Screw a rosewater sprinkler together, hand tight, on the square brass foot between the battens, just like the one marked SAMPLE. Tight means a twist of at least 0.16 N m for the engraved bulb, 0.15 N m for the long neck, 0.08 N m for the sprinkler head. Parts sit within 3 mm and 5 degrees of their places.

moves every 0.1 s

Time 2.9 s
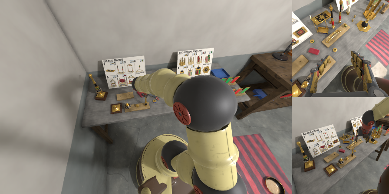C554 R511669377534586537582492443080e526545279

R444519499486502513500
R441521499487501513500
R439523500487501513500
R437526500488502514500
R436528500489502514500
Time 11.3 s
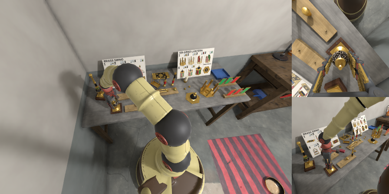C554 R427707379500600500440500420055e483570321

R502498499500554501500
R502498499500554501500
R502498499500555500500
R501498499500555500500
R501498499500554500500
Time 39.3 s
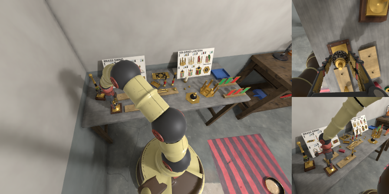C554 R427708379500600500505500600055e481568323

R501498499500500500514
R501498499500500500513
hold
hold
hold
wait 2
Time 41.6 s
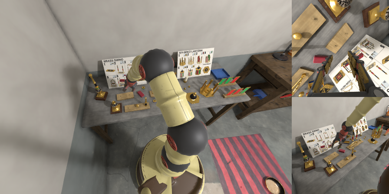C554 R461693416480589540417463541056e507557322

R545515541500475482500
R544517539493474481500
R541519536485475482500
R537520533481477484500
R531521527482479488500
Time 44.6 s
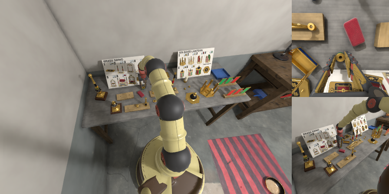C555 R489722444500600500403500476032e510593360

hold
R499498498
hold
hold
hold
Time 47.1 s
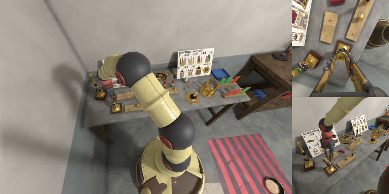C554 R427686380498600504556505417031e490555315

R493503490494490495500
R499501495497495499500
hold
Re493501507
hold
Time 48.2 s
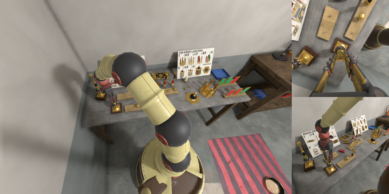C554 R426687379500600500562500421031e486557317

hold
hold
hold
R502500500
R502501500
R502503500
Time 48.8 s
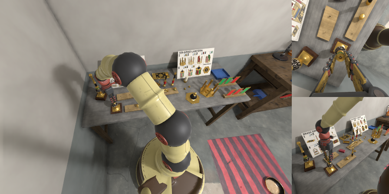C554 R426688379500600500562500421031e486557317

R501503500
R501504500
R502503499
R502503499
R502503499
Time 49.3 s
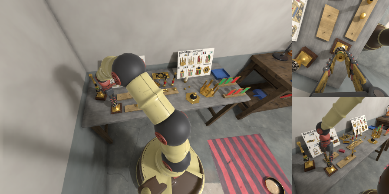C554 R426691379500600500562500421031e486559318

R502504499
R501504500
R501504499
R501502499
hold
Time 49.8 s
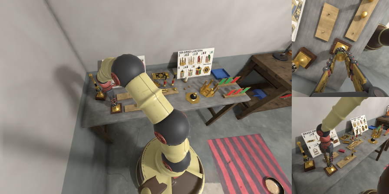C554 R426694379500600500562500421031e485560319

hold
R502498499500500500516
hold
hold
hold
R501498500
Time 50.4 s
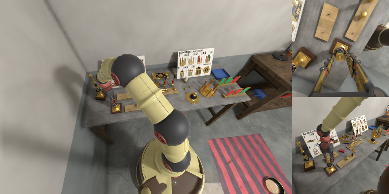C554 R427693379500600500562500421048e485560319

hold
hold
R504494500
R507489500501498500500
R515481501504496503500
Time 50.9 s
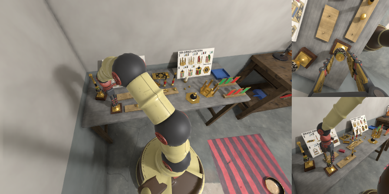C554 R428691379499600501563501423048e486559318

R524474502508495507505
R536473503514495511500
R545477504519494513500
R551482504520494510500
R554485506517495506500
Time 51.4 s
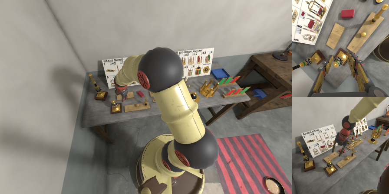C554 R449680382479593529567536435053e507545302

R555489506511496501497
R556492506506497497500
R557494506501498493500
R558495505496498490500
R556499504488498488500
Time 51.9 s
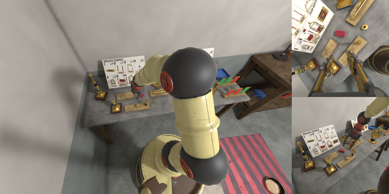C554 R479676385485594532574532441050e520540294

R552504503480497486500
R543508503478497487500
R532512502481497490500
R520512500487497494500
R510508499494497497500
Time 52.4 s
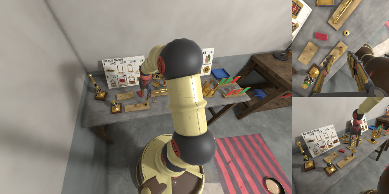C554 R496682386499600501581501441050e520543308

R504503498
Re496499511
R500499499500500499500
hold
R500500500500500500490
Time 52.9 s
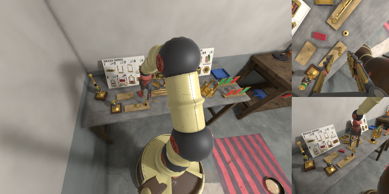C554 R497682386500600500581500442050e519544311

R500503499
R500507499
R500516500
R500525501
R500532501500500500500
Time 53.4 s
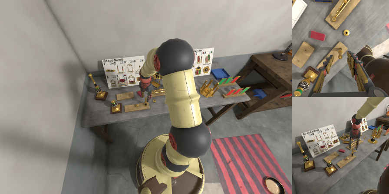C554 R496692387500600500581500442050e518547316

R500534500
R500533498
R501529498
R501522498
R501514499500500500473
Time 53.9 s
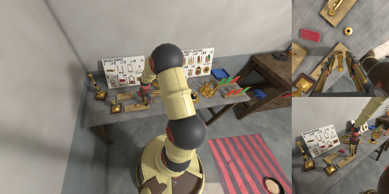C554 R496708386500600500581500442039e515555326

R500506500
R500502499
hold
hold
hold
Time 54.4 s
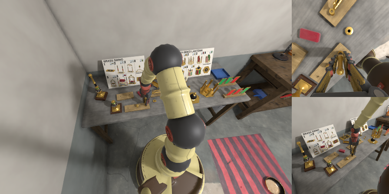C554 R496709387500600500581500442020e515556327

hold
hold
R500499498500500500490
hold
hold
hold
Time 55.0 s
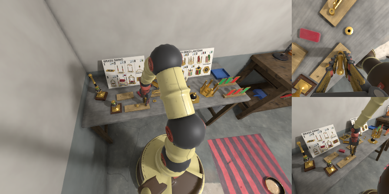C554 R496709386500600500581500442019e514556327

hold
hold
R500497499
R500493499
R500484499
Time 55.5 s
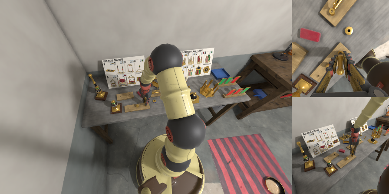C554 R496708386501600500581499442019e515556326

R499476499501499501500
R488470499504496502500
R475468498508492502500
R462468497515486504500
R453470496520481507500
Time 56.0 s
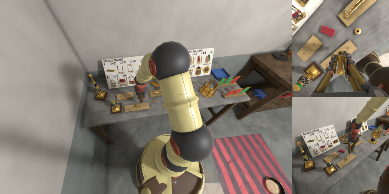C554 R484693385494598516589512457019e515547313

R449472495520477507500
R448474495517475505500
R446477495512474501500
R446479495506474498500
R445480495501474494500
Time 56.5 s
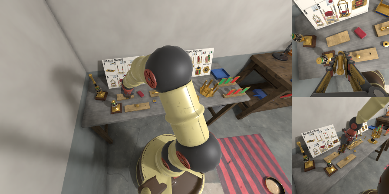C554 R455681383480593532598519505019e511543300

R445482494496474492500
R447485494490475488500
R451489494485476484500
R460497495485479485500
R470503496487482488500
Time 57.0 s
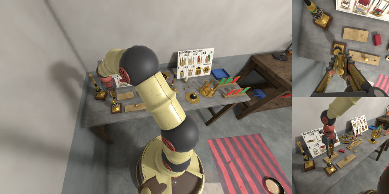C554 R430676379496600505589501545019e495548310

R484504497492488493500
R493503498497493498500
R499501498499497500500
hold
hold
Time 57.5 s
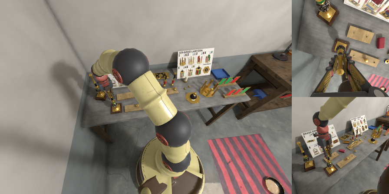C554 R426678379500600500585500553019e488553315

hold
hold
hold
R503497500
hold
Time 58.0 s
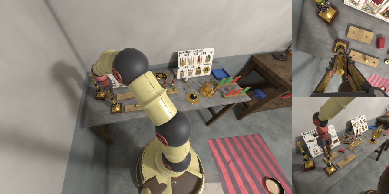C554 R426678379500600500585500553019e488553315

hold
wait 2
R502499499
R503500498
R502502499
R502502499
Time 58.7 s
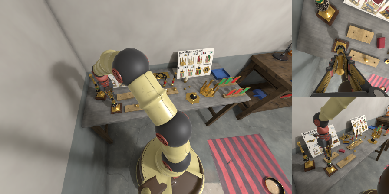C554 R426679379500600500585500553019e488553315

R501503500
R501503500
R501503499
R502498499
hold
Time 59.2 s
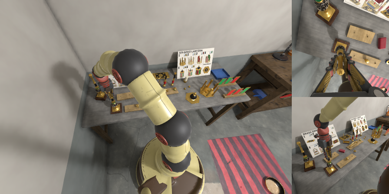C554 R426680379500600500585500553019e487554316

hold
hold
hold
hold
R502498499501522500500
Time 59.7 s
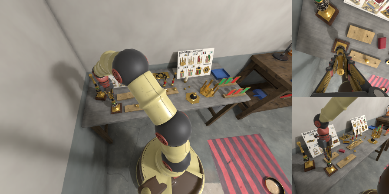C554 R426680379500600500587500550019e488554315

R501498499501545501500
R501498499500553501500
R501498500500554500500
R501498500500555500500
R501498499500554501500
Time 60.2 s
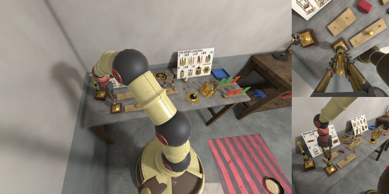C554 R426680379500600500588500453019e488554315

R502498499501554501500
R502498499500554501500
R501498499500554501500
R501499499500555501500
R501499499500555501500
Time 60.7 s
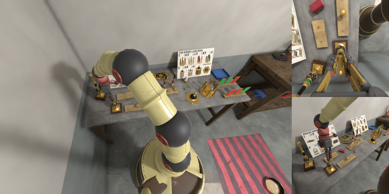C554 R426680379500600500506500400019e488554315

R501499500500554501500
R501499500500554501500
R501499499500554501500
R501499499500554501500
R501499499501555501500
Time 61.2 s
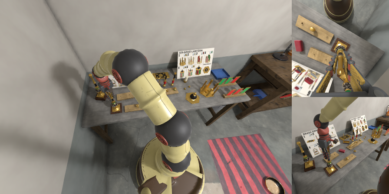C554 R426680379500600500425500434019e487554316

R501499499501555501500
R501499499500554501500
R501499499500554501500
R501499499500554501500
R501499499500554501500
